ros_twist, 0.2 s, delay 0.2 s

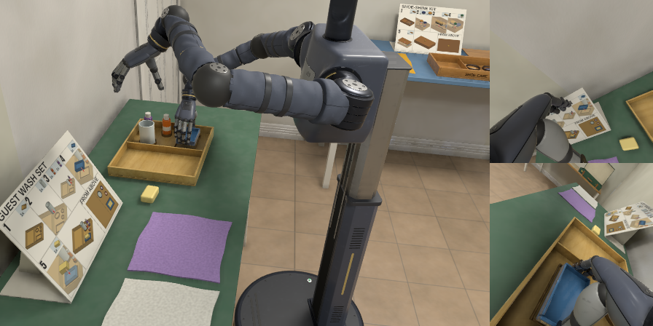R 451 -433 49, 0 -1 -100, 21 98 -1, 96, tips 15 -15 122, 21 108 123, 4 106 125, -12 106 121, -28 101 104. L 587 -33 432, 0 0 -100, -100 0 0, 96, tips 15 12 123, 21 -106 124, 4 -106 125, -13 -107 122, -28 -104 102. Base. Camera 432 1194 975, -11 -83 -54, -99 9 6

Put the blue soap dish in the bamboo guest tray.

right_twist: {linear: {x: -0.001, y: 0.010, z: -0.023}, angular: {x: 0.00, y: 0.00, z: 0.00}}
right_gripper: {position: 0.092}
right_thumb: {thumb_x: 0.000, thumb_y: 0.000, thumb_z: 0.000}
right_index: {index_x: 0.000, index_y: 0.000, index_z: 0.000}
right_middle: {middle_x: 0.000, middle_y: 0.000, middle_z: 0.000}
right_ring: {ring_x: 0.000, ring_y: 0.000, ring_z: 0.000}
right_little: {little_x: 0.000, little_y: 0.000, little_z: 0.000}
left_twist: {linear: {x: 0.000, y: 0.000, z: 0.000}, angular: {x: 0.00, y: 0.00, z: 0.00}}
left_gripper: {position: 0.096}
left_thumb: {thumb_x: 0.000, thumb_y: 0.000, thumb_z: 0.000}
left_index: {index_x: 0.000, index_y: 0.000, index_z: 0.000}
left_middle: {middle_x: 0.000, middle_y: 0.000, middle_z: 0.000}
left_ring: {ring_x: 0.000, ring_y: 0.000, ring_z: 0.000}
left_little: {little_x: 0.000, little_y: 0.000, little_z: 0.000}
cmd_vel: {linear: {x: 0.000, y: 0.000}, angular: {z: 0.00}}
